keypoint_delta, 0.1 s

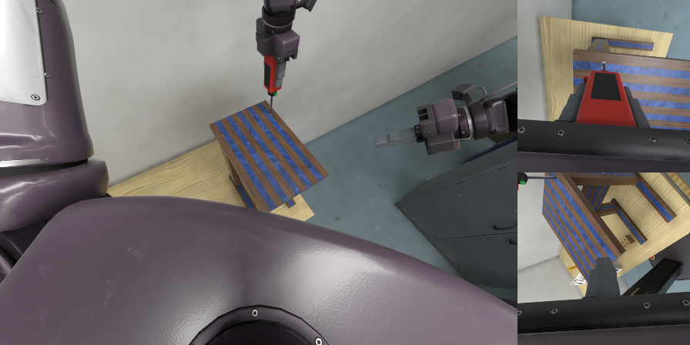R 295 344 246, -69 71 18, 68 71 -17, 0. L 41 323 455, 0 100 1, 52 1 -85, 42. Base. Camera 912, 0 90 43, 100 0 0

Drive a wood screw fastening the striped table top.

R500501502498496501504503499 L500518501493500506506501491 B500500500
